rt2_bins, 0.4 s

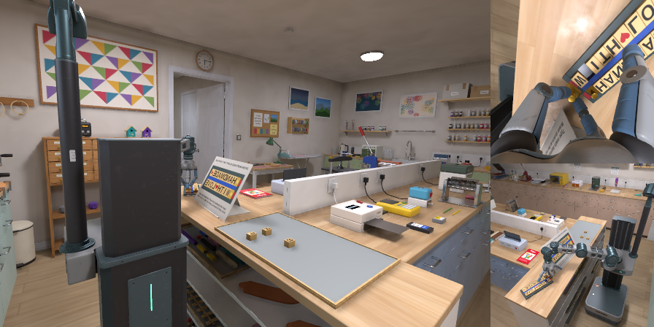R 512 -451 81, 0 0 -100, -46 -89 0, 12, tips 0 -16 158, 112 0 147, 0 15 158, -112 0 148. Base. Camera -907 194 417, 78 -61 -13, -61 -79 3

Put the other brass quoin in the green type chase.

0 128 128 113 128 128 130 255 128 128 128 128 128 128 128 128 128 128 128 128 128 128 128
